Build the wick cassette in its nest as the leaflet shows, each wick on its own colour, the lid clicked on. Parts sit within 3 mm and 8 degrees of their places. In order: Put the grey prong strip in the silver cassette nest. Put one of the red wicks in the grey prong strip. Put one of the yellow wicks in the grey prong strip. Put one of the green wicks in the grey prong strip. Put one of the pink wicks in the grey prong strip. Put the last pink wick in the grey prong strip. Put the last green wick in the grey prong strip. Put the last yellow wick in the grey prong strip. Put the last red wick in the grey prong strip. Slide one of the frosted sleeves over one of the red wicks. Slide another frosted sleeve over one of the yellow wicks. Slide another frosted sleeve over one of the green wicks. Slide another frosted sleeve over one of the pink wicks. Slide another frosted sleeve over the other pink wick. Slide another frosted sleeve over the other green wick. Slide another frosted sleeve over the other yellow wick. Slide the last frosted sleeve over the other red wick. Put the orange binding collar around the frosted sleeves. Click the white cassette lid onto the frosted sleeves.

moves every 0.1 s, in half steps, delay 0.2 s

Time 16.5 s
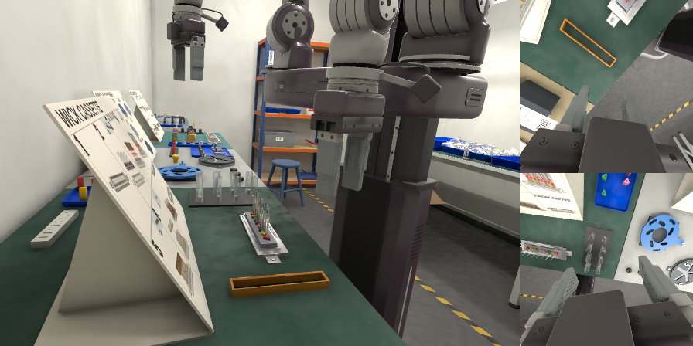C514 R449496449500600500438500578094e491384456 L527532353500600500575500566050e537406361

R468532498500464500500
R468532498499464503495
R470530497499464503500
R471530496500464500496
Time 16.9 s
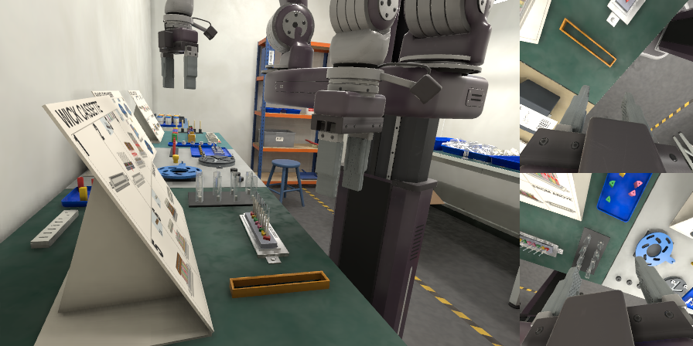C514 R443502449501600500421500561079e481388455 L527532353500600500575500566050e537406361

R471530496500464500500
R472530498501464502496
R470530499499464503500
R470530499499464503495
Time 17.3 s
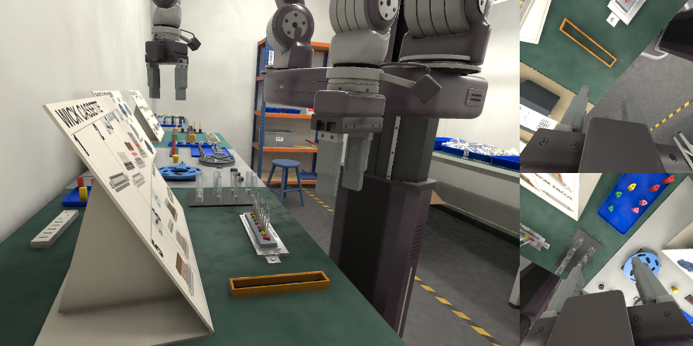C514 R436509448501600500408501538071e472393454 L527532353500600500575500566050e537406361

R470532501500464500500
R470532501500466500496
R470532499501466502500
R472530498499464503496
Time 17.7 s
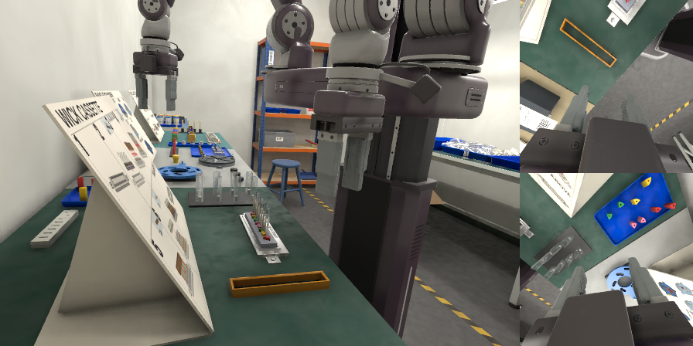C514 R430516448501600500401501512062e463400453 L527532353500600500575500566050e537406361

R471528496499464503500
R470528497501466502495
R470528499501464502500
R470528499498464501496
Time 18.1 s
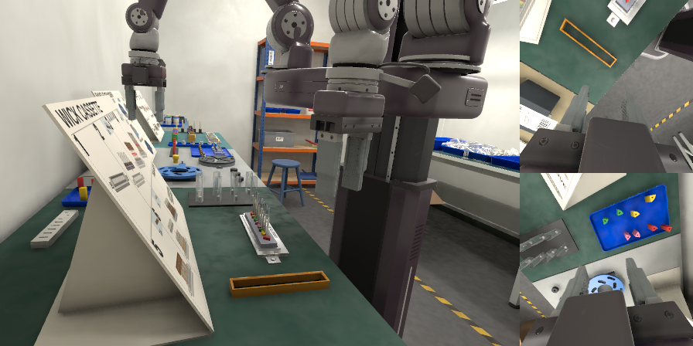C514 R423523447500600500401500486053e457406452 L527532353500600500575500566050e537406361

R470530497498464501500
R470530497501466502496
R471530496501466502500
R472530498500464500495
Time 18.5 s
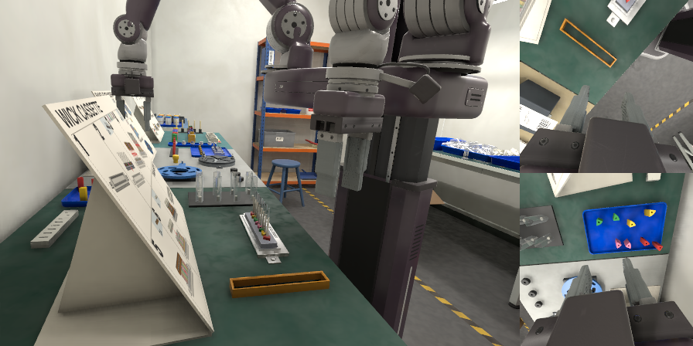C514 R416530446501600500408500460045e450413451 L527532353500600500575500566050e537406361

R472530498498464501500
R470528497499464503496
R469530495499466503500
R469532495501466502496
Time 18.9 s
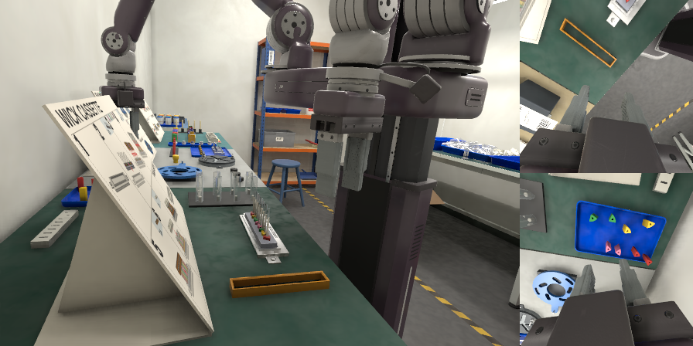C514 R409537446501600500422500437036e445421451 L527532353500600500575500566050e537406361

R470532497501464502500
R470530497501464502495
R470528497498464501500
R469530500498466501500
